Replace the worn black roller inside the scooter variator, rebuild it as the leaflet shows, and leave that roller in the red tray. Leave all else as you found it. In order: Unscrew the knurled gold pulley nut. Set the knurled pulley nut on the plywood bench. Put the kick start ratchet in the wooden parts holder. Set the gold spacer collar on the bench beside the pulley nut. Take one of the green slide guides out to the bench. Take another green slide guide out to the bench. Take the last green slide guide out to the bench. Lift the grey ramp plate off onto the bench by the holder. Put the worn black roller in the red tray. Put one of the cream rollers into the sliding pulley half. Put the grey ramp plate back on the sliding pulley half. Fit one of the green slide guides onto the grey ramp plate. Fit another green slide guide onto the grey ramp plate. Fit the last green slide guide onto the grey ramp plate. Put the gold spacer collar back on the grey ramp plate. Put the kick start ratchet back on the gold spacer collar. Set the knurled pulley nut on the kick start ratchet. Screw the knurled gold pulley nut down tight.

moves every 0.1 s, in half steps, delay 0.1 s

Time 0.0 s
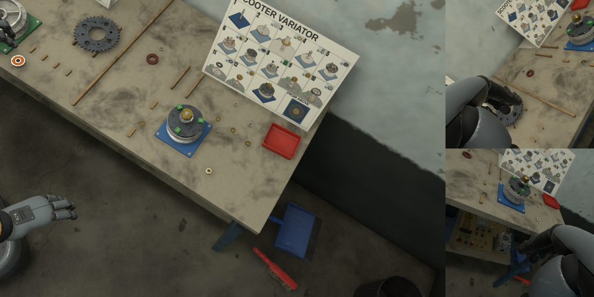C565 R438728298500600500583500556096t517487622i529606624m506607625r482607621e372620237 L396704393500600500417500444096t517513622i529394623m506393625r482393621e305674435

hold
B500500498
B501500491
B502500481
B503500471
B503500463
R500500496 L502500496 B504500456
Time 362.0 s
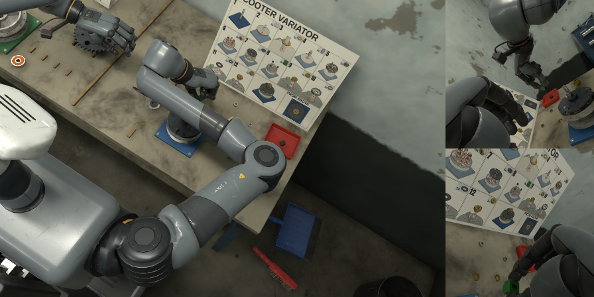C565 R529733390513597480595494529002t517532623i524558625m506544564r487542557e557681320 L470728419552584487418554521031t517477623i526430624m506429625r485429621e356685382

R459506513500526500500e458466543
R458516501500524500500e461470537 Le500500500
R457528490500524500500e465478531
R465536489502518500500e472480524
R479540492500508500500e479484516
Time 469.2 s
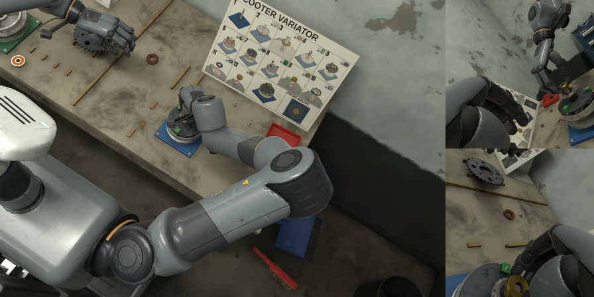C565 R520741381499600500478500598024t517525623i525567624m506566625r486543556e558635297 L470728419552584487418554521031t517477623i526430624m506429625r485429621e356686382

Re494494506
Re494494506
Re494494506
Re494496506
Re494496506
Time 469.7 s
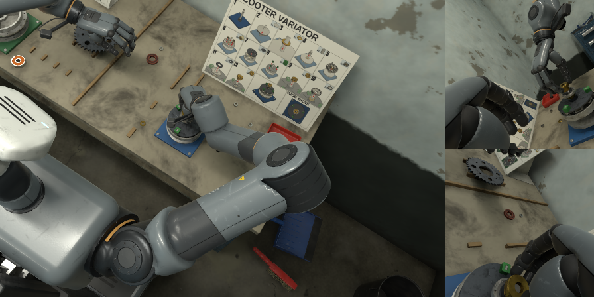C565 R520741381499600500478500598024t518526623i525567624m506566625r486543556e556633299 L470728419552584487418554521031t517477623i526430624m506429625r485429621e356686382

Re494496506
Re494496506
Rt499513497i500494499e494496506
Re496496506
hold
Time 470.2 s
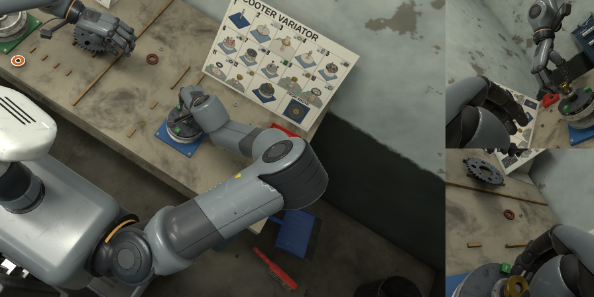C565 R520741381499600500478500598024t517526623i525567624m506566625r486543556e555632300 L470728419552584487418554521031t517477623i526430624m506429625r485429621e356686382

hold
hold
R502502498500510498500
R502502498500520498500e502502498
R504502498500532500500e498498504
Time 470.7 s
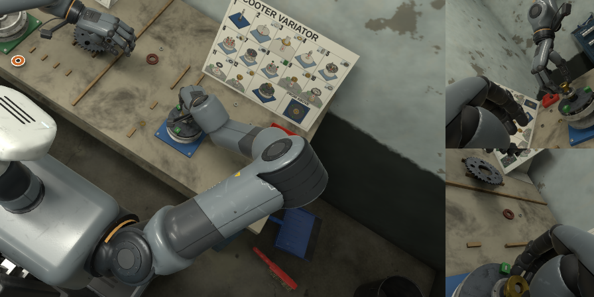C565 R520741381500600500481499598024t517525623i525566625m506566625r486543556e555631300 L470728419552584487418554521031t517477623i526430624m506429625r485429621e356686382

R504502500500542500500e495500508
R504502500500548500500e499508510
R504502498500550500500e505514512
R502502498500552500500e509522515
R502502498498554498500e509530519
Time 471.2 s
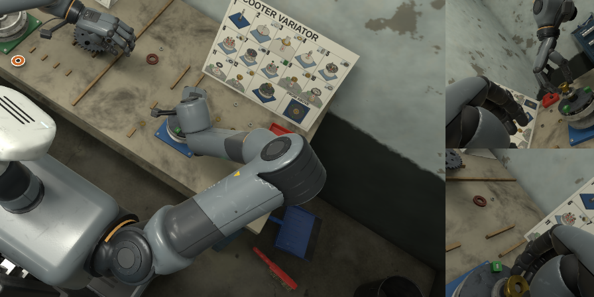C565 R520741381499600501519499598024t516525623i525566625m506566625r486543556e555632302 L470728419552584487418554521031t517477623i526430624m506429625r485429621e356685382

R502502498498554498500e508534523
R502502498500552500500e500524528
R502502498500552500500t502513497
R502502498500554500500
R502502498500554500500
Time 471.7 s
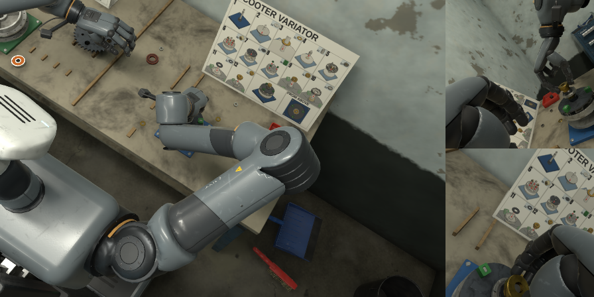C565 R519741381500600500563500578024t516525623i525566625m506566625r486543556e555638308 L470728419552584487418554521031t517477623i526430624m506429625r485429621e356685382

R502502498500552500500e471502538
R500500498498548500500
R500500498498544500500
R500502498500536500500
R500502498500524500500
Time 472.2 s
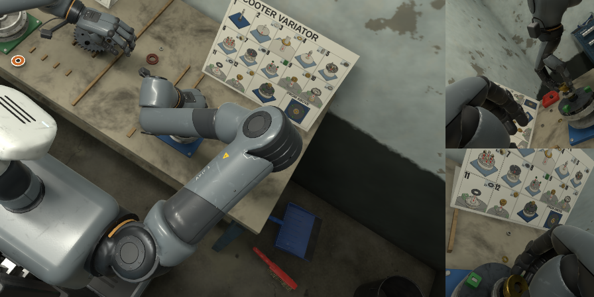C565 R519741381500600500591500541024t517525623i525566625m506566625r486543556e548640318 L470728419552584487418554521031t517477623i526430624m506429625r485429621e356686382

R500500498500512500500
hold
hold
R500498498500500500500
hold
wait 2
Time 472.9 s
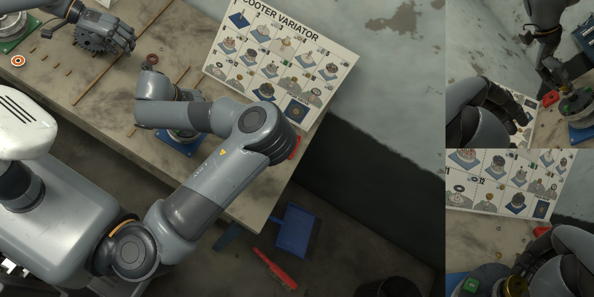C565 R519741381500600500596500529025t517525624i525567625m506566625r486543556e547640320 L470728419552584487418554521031t517477623i526430624m506429625r485429621e356686382

R500500498t500512498i500495499m500494498
Rt500505499i500498499m500498499
Rt500499500i500501500m500501500
Rt500499500i500501500m500501500
Rt500498500i500502500m500502500
Rt500498500i500502500m500502500
Rt500496500i500505500m500505500
Rt500493500i501508500m500509500r500499505
Rt500495500
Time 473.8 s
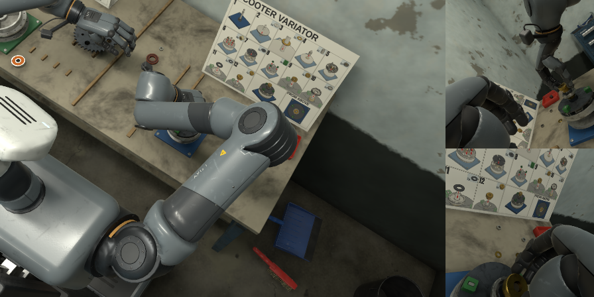C565 R519741380500600500596500529033t517521624i526572625m506571625r486543556e547640320 L470728419552584487418554521031t517477623i526430624m506429625r485429621e356686382

Ri500504500r500499505
Ri500501500r500499505
Rr500499505
Rr500499504
R502500500500490500500
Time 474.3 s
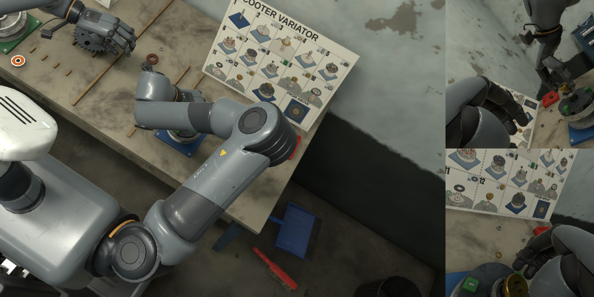C565 R519741381500600500596500529043t517517624i526577625m506577625r487541565e547640320 L470728419552584487418554521031t517477623i526430624m506429625r485429621e356686382

R504500498500478498500
R502500498500470498500r500500501
R500500498500466500500
R500500498500454500500
R500500500500436500500e530492456
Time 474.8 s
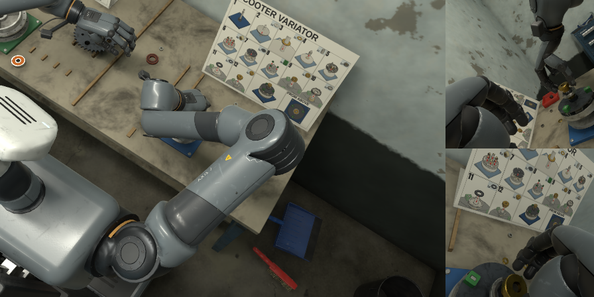C565 R520741380501600500585499552044t517517624i526577625m506577625r487541567e550640316 L470728419552584487418554521031t517477623i526430624m506429625r485429621e356686382

R500500500498424502500e535494445
R500500498498418502500e550516430
R500502498500414502500e552528426
R502500500500412502500e546530429
R502500500500412502500e533520442
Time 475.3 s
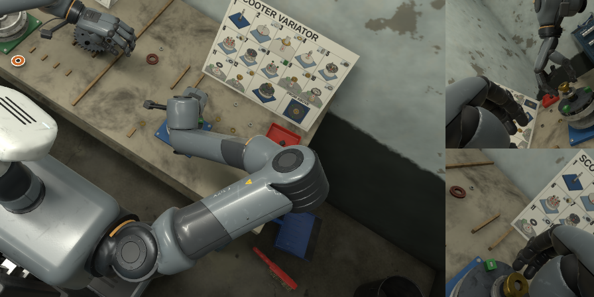C565 R520741380501600499528501596044t517517624i526577625m506577625r487541567e560642301 L470728419552584487418554521031t517477623i526430624m506429625r485429621e356686382

R502500500500414502500e515504461
R500500500500414502500e484466497
R498500502500414502500e449430538
R500496504502434502500e440430549
R501494508504462502500e459462535
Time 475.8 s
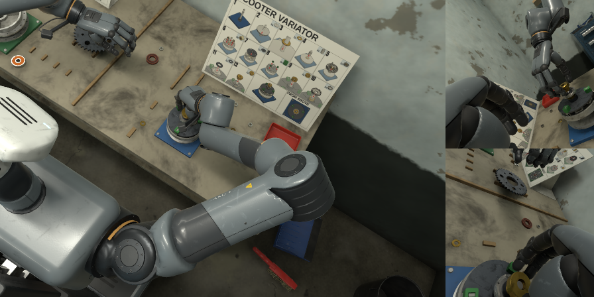C565 R520741380501600500450501587044t517517624i526577625m506577625r487541567e560637297 L470728419552584487418554521031t517477623i526430624m506429625r485429621e356686382

R502496502500474500500e491498515
R502500498498476500500e506512506
R507506493498478500500e506512506
R502502498498478500500e499506510
R500500500498478500500e495504512
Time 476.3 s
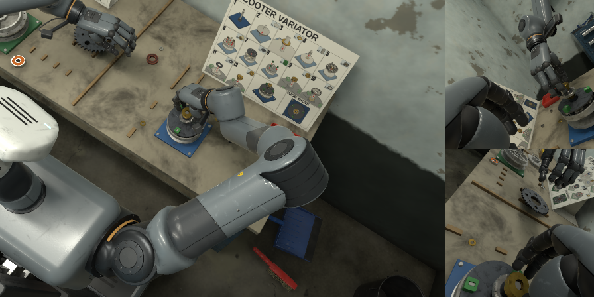C565 R521741380501600500430500572044t517517624i526577625m506577625r487541567e556634301 L470728419552584487418554521031t517477623i526430624m506429625r485429621e356686382

R498500502500464502500e499510518
R498498502500440502500e506528525
R500500500500422500500e512548531
R502502500498414500500e513562535
R500500500498412500500e509570541
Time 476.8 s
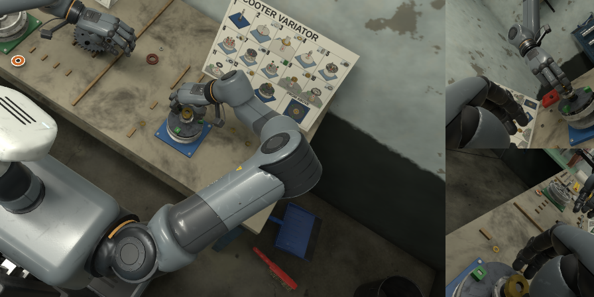C565 R520741381501600500404501528044t517517624i526577625m506577625r487541567e556640307 L470728419552584487418554521031t517477623i526430624m506429625r485429621e356686382

R500500500498414500500e494558548
R500500500498414500500
R498500502498414500500
R498500502498416500500
R498500502498420500500
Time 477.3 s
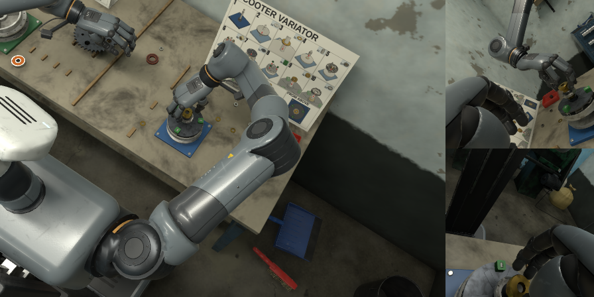C565 R520741381501600500414501449044t517517624i526577625m506577625r487541567e553653320 L470728419552584487418554521031t517477623i526430624m506429625r485429621e356686382

R498500500500432500500
R498498500500448500500
R498498500500466500500
hold
hold
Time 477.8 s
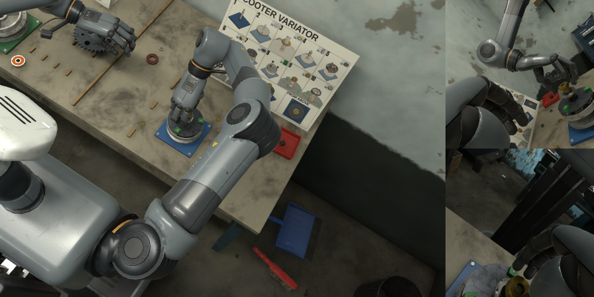C565 R520741381501600500448500415044t517517624i526577625m506577625r487541567e545655329 L470728419552584487418554521031t517477623i526430624m506429625r485429621e356686382

hold
R500500500500500500500t500505500i500495500m500495500
hold
Rt499505500i500495500m500495500
Rt499504500i500495500m500495500
Rt500504500i500495500m500495500
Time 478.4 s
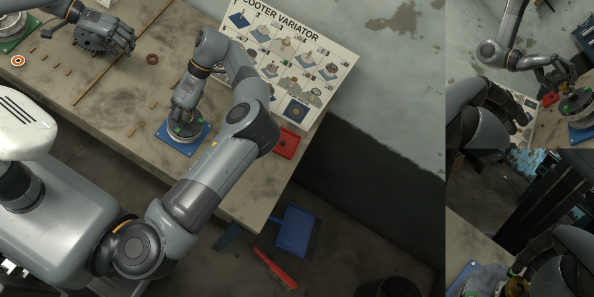C565 R520741381501600500448500415033t517522624i526572625m506572625r487541567e545655329 L470728419552584487418554521031t517477623i526430624m506429625r485429621e356686382

Rt500504500i500495500m500495500
Rt500505500i499495500m500495500
Rt500500499i499495500m500499500
R500500500500504500500t500503499i500499499m500498499
R500500500500514500500t501508498i500497499m500496498r500500499
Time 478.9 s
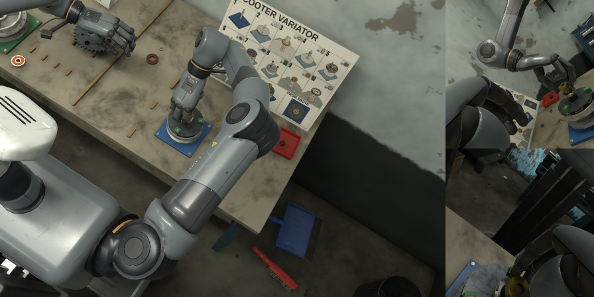C565 R520741381501600500448500415027t516523624i525566625m506568625r487541567e545655329 L470728419552584487418554521031t517477623i526430624m506429625r485429621e356686382

R500500500500526500500t501514497i500495498m500494497r500500497e509494491
R500500500500538500500m500494498
R500500500500548500500r500500497
R500498500502554500500r500500497
R500498500502556500500r500500497
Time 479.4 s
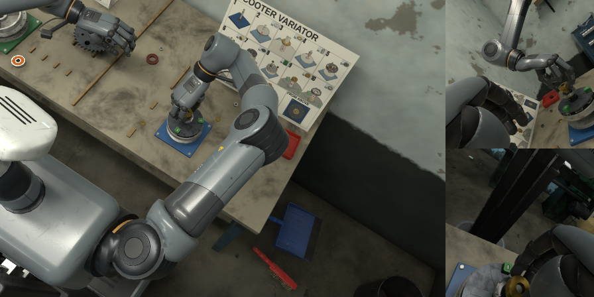C565 R520741381501600499423500436025t516525623i525566624m506567625r487541563e548654325 L470728419552584487418554521031t517477623i526430624m506429625r485429621e356686382

R500500500502556500500i500494499m500493498r500500497
R500500500500558500500t502513497r500500497
R502498500500558500500
R502500500502558500500r500501497
R502500500502556500500e530496452
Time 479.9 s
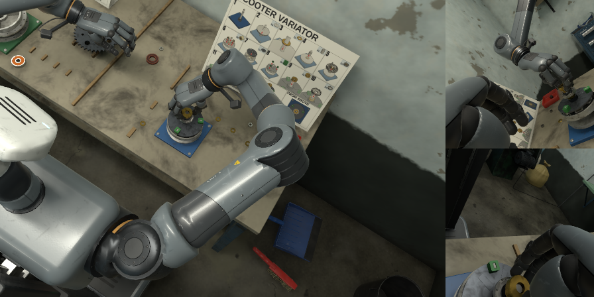C565 R520741381501600499401501485024t516526623i525566625m506568625r487541559e556652315 L470728419552584487418554521031t517477623i526430624m506429625r485429621e356686382

R502500500502556500500
R502500500502558500500i499493498r500501499
R502500500502558500500
R502500500500556500500
R504500500500556500500
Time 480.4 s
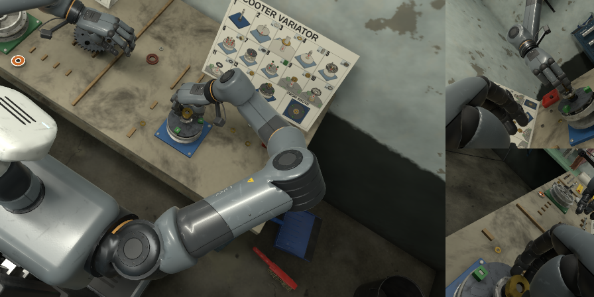C565 R520741381501600499408501538024t517526623i525567625m506568625r486542557e563649303 L470728419552584487418554521031t517477623i526430624m506429625r485429621e356686382

R504500500502558500500
R504498500502558498500
R504500500500556498500
R504500500500556498500
R504500500502558498500
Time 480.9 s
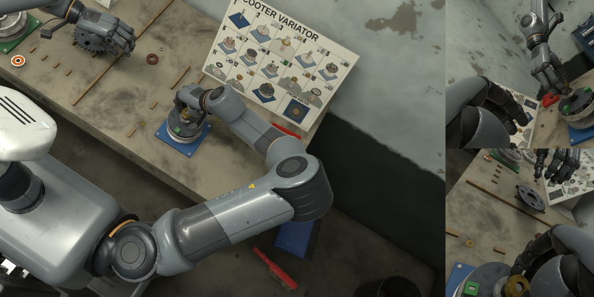C565 R520741380500600499440501580024t517526623i525567625m506568625r486542557e562642297 L470728419552584487418554521031t517477623i526430624m506429625r485429621e356686382

R504500500502552500500
R502498502502540500500
R504498500500530498500e483480507
R504500500498528498500e492488501
R506500498498532498500
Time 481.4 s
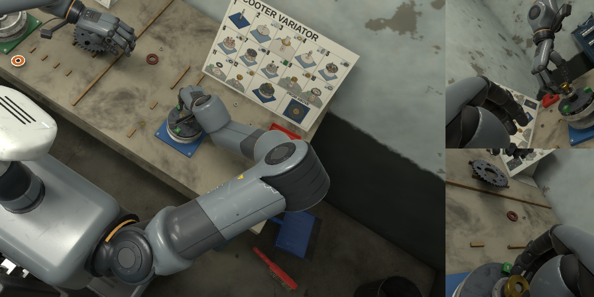C565 R520741381500600500477500597024t517526623i525567625m506567625r486542557e556633299 L470728419552584487418554521031t517477623i526430624m506429625r485429621e356686382

R504498498500544498500e491492507
R504498500502554498500e499504508
R504500500502558498500e509520509
R504500498500558498500e515532511
R504498498500556498500t499511497i499492498e519540514
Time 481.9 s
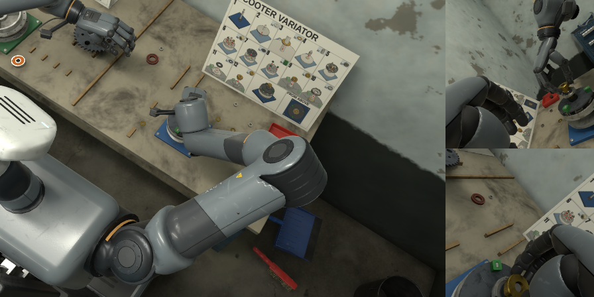C565 R520741381500600500522500598024t518526623i525567625m506567625r486542557e555634301 L470728419552584487418554521031t517477623i526430624m506429625r485429621e356686382

R504498498500556500500e512536521
R504500498500558500500e493520534
R504500498500558498500e479506542
R504498498500558498500e472502544
R504498498502558498500e473502542
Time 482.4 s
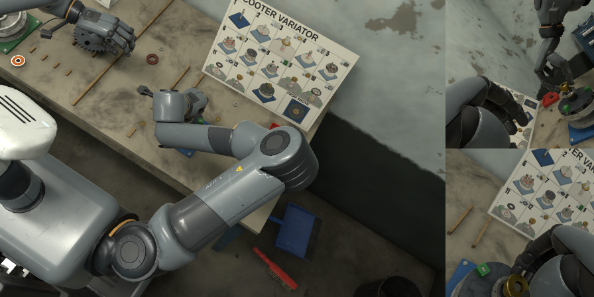C565 R519741381500600499568500573024t518526623i525567625m506566625r486542557e556640308 L470728419552584487418554521031t517477623i526430624m506429625r485429621e356686382

R504500498502558500500e473504542
R504500496500558500500e473506538
R504498496500554500500e473508534
R502498496500546498500
R502498496500536498500
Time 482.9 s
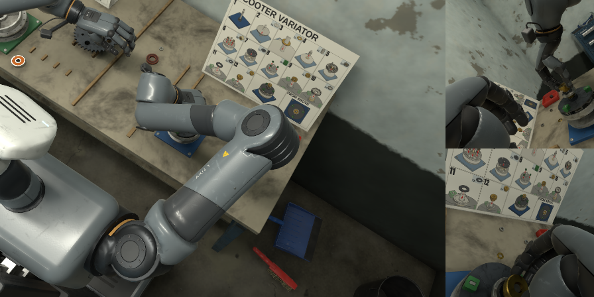C565 R520741381500600500596500529024t518525623i525566625m506566624r486542557e549642319 L470728419552584487418554521031t517477623i526430624m506429625r485429621e356686382

R502498496500524500500
hold
Rt498514497m500496498
hold
hold
R500498496
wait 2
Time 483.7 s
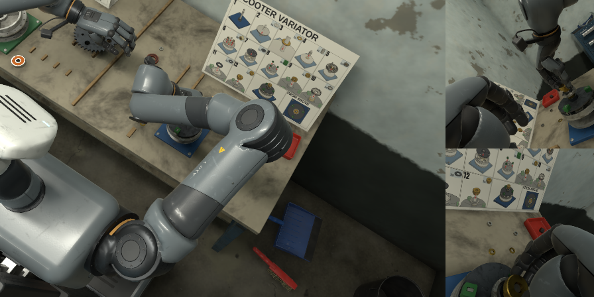C565 R519741381501600499599499515024t517525623i525566625m506566624r486542557e546643322 L470728419552584487418554521031t517477623i526430624m506429625r485429621e356686382

hold
Rt499509498i500495499m500497499
Rt500503500i500498500m500499500
Rt500499500i500501500m500501500
Rt500499500i500501500m500501500
Rt500498500i500502500m500502500
R500500502t500498500i500502500m500503500
Rt500494500i501507500m500507500r500499502
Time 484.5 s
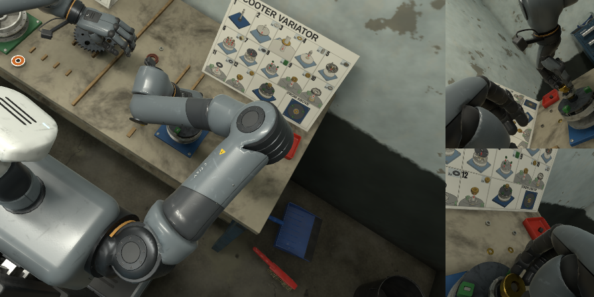C565 R520741380501600499599499515029t517522624i526569625m506568625r486542557e546643322 L470728419552584487418554521031t517477623i526430624m506429625r485429621e356686382

Rt500493500i501508500m500509500r500499505
Rt500496500r500498506
Rr500499506
Rr500499505
hold
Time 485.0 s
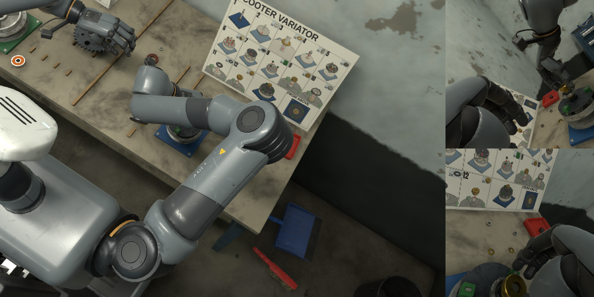C565 R520741380501600500599499515044t517517624i526577625m506577625r487540564e546643322 L470728419552584487418554521031t517477623i526430624m506429625r485429621e356686382

R500500500500498500500r500500502
R500500502500488500500
R500500502500478500500r500500501
R498500500500470500500
R498498500500460500500
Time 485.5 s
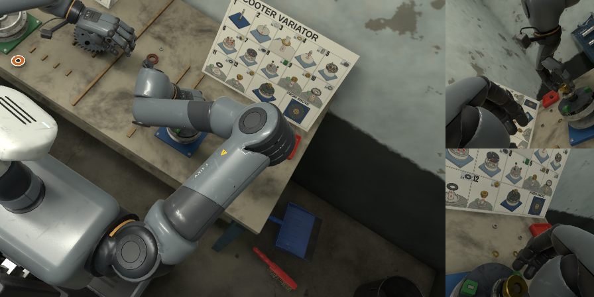C565 R519741381501600499596499527044t517517624i526577625m506577625r487540566e547643321 L470728419552584487418554521031t517477623i526430624m506429625r485429621e356686382

R500498500500444500500e525488464
R502500500500430502500e532488450
R500500498500420502500e541494439
R500500498500412502500e544500431
R500500498500410502500
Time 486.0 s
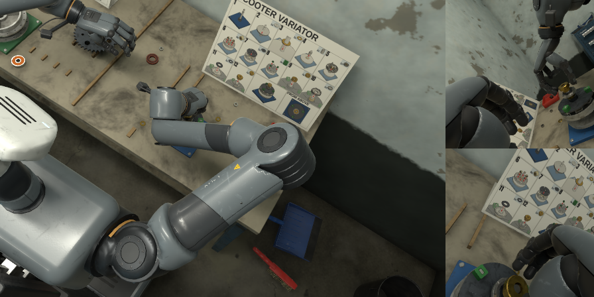C565 R519741381501600499563500577044t517517624i526577625m506577625r487540567e555641310 L470728419552584487418554521031t517477623i526430624m506429625r485429621e356686382

R500500498500410502500e544522427
R500500500500408502500e539526435
R502500500502408502500
R502500500500410502500
R500500502500416502500
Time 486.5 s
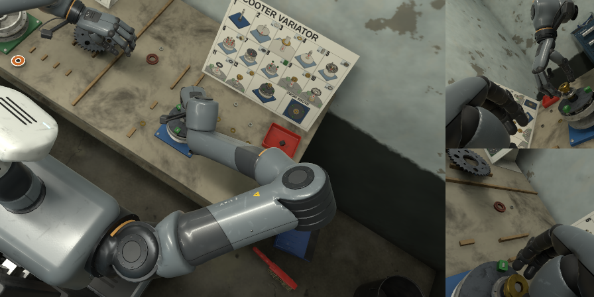C565 R520741380501600499483501599044t517517624i526577625m506577625r487540567e564644294 L470728419552584487418554521031t517477623i526430624m506429625r485429621e356686382

R500498504502436502500
R500496504502458500500
R502496504500468500500e476480526
R502498500498468500500e493502517
R504504494498468500500
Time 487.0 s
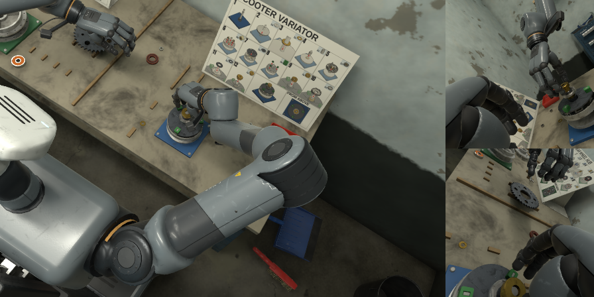C565 R520740382501600501438500579044t517517624i526577625m506577625r487540567e555633301 L470728419552584487418554521031t517477623i526430624m506429625r485429621e356686382

R502504498498456502500
R498500500498432502500e502526530
R498498502498416500500e511548533
R502502500498412500500e513562537
R502502500498410502500e511568541
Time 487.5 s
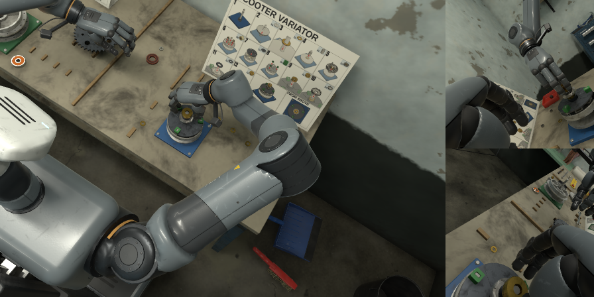C565 R520740381501600500405501531044t517517624i526577625m506577625r487540567e556639307 L470728419552584487418554521031t517477623i526430624m506429625r485429621e356686382

R502500500498410502500e502570546
R502500502498410500500e484554553
R498500502500410500500e465534559
R496498502500414500500
R496500502498418500500
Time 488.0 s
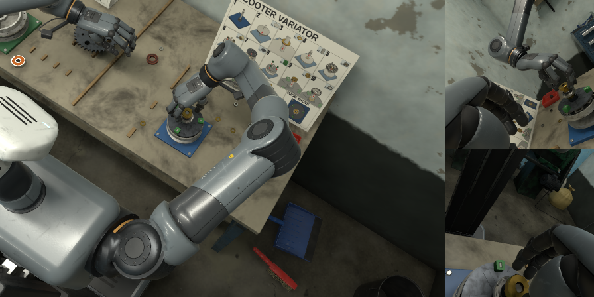C565 R520741381500600500414500449044t517517624i526577625m506577625r487540567e553653320 L470728419552584487418554521031t517477623i526430624m506429625r485429621e356686382

R498500502498430500500
R498500502500448500500
R498500502500468500500
R498500500
hold
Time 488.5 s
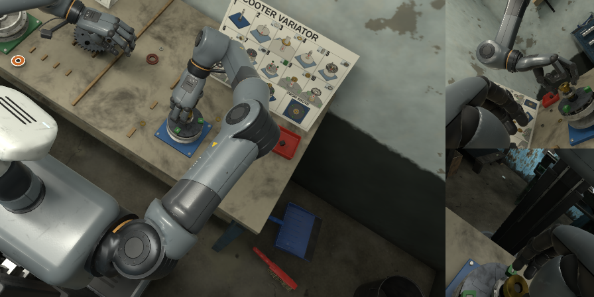C565 R520741381500600499448500415044t517517624i526577625m506577625r487540567e545656329 L470728419552584487418554521031t517477623i526430624m506429625r485429621e356686382

hold
Rt500505500i499494500m500495500
hold
Rt500505500i499493500m500495500
Rt500505500i499493500m500495500
Rt500505500i499493500m500495500
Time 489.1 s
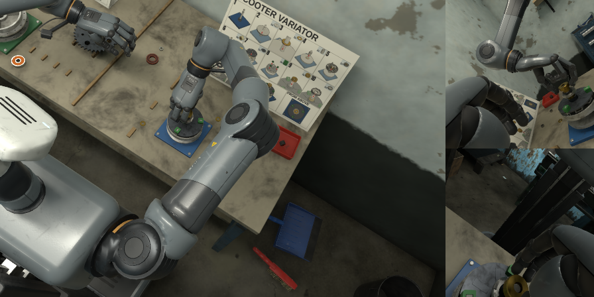C565 R520741381501600499448500415033t517522624i526571625m506572625r487540567e545656329 L470728419552584487418554521031t517477623i526430624m506429625r485429621e356686382

Rt500505500i499493499m500495500
Rt500500499i500498499m500495500
Rm500495500
R500500500500504500500t500504499i500496499m500499499
R502500500500514500500t500510499i499494499m500498499r500500499
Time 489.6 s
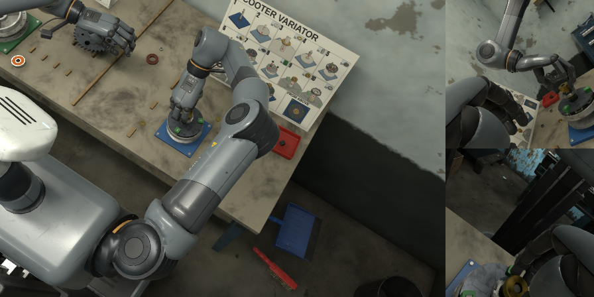C565 R519741381501600499448500415027t517523623i525567625m506566625r487540567e545656329 L470728419552584487418554521031t517477623i526430624m506429625r485429621e356686382

R502498500502526500500t501513498i499493498m500497498r500500497
R500498500502540500500
R500500500500548500500t502510498i499492498r500500497e524492476
R500500500500554500500r500500497e524488472
R500498500500558500500r500500497
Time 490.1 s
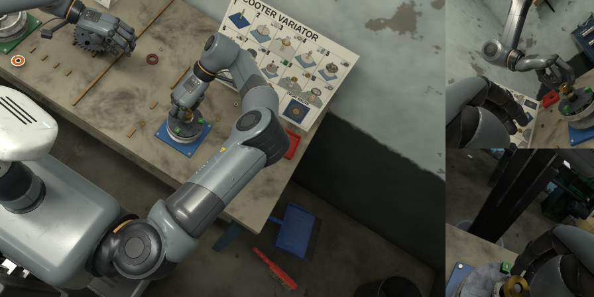C565 R520741381501600499423500437025t516525624i525567625m506567624r487540563e549655325 L470728419552584487418554521031t517477623i526430624m506429625r485429621e356686382

R500498500500558500500
R500498500502556500500t502512497m500495498r500500497
R500498500502556500500
R500498500502558500500t502513497i499491498r500501497
R500498500500558500500t503514497m500494498
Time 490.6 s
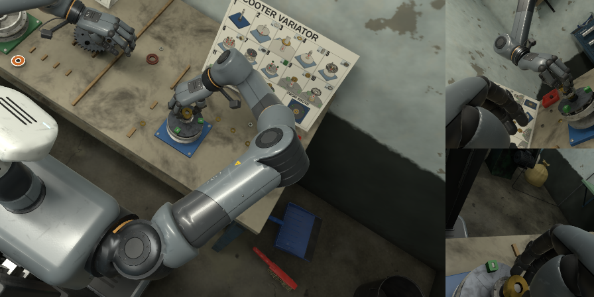C565 R520741381501600499401501486025t516525623i525567625m506566624r487540559e557652315 L470728419552584487418554521031t517477623i526430624m506429625r485429621e356686382

R500498500500558500500t503512498m500495499
R500498500502556500500r500501499
R502498500502556500500t502510498i499493498m500497499
R502500498502556500500t501511497i499492498m500496498r500501499
R500500498502558500500r500501499e511486463
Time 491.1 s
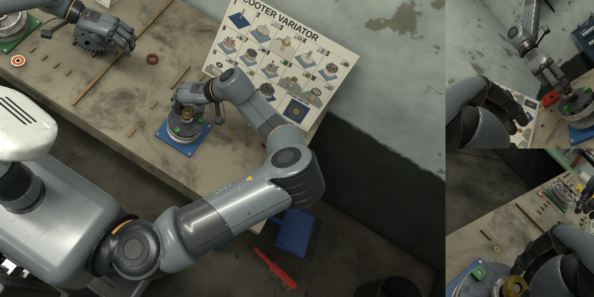C565 R520741381501600499408501539025t517525624i525567625m506566624r487542557e562648304 L470728419552584487418554521031t517477623i526430624m506429625r485429621e356686382

R500500500500558500500t501512497i499491498
R500500500500556500500t502514497m500495498
R500498500502556500500
R500498500502558500500i499491497
R500498500500558500500
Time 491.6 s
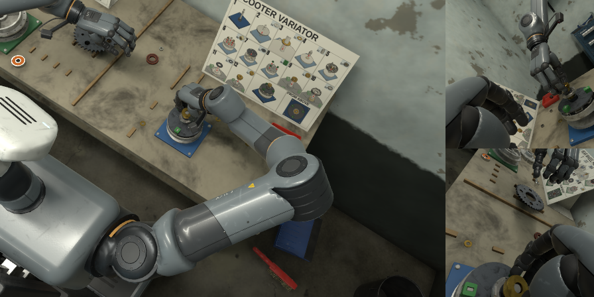C565 R520741381500600500441500581024t517525624i525566625m506566624r486543556e562642297 L470728419552584487418554521031t517477623i526430624m506429625r485429621e356686382

R500498500500548498500
R500496500502532498500
R498496502502522500500t503512497i499492498e492488501
R500498500500518500500t503510498i499493499m500497499e498496496
R502498498498518498500t503512498e496494500
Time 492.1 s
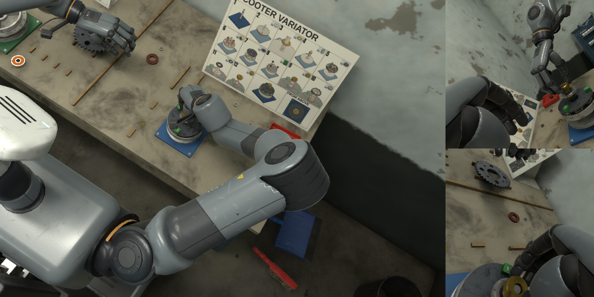C565 R520741381500600500473500596024t517525624i525566625m506566624r486543556e556633299 L470728419552584487418554521031t517477623i526430624m506429625r485429621e356686382

R500498498500518498500t502510498e494492502
R500498500500528500500t501510498i499492498e496494504
R500498500500544500500e500502504
R500500500502554498500e507514507
R500500498502556498500e513526507
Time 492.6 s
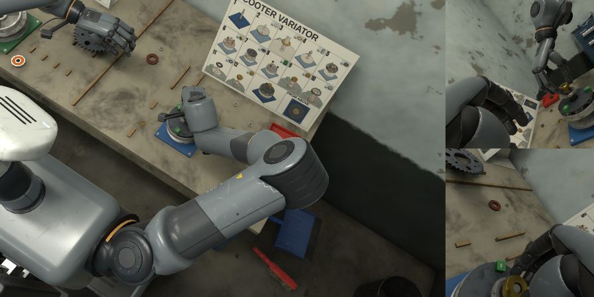C565 R520741381500600500503500600025t517525624i525566625m506566624r486543556e555632300 L470728419552584487418554521031t517477623i526430624m506429625r485429621e356686382

R500498500500556500500t501512497i499492498m500496499e517536511
R500500500500558500500t501514497i499491498m500495499e519544518
R500500498500558498500i499491497m500495498e508538527
R500500498500558498500e489518535
R500500500500556498500t502514497i499490497e477504542
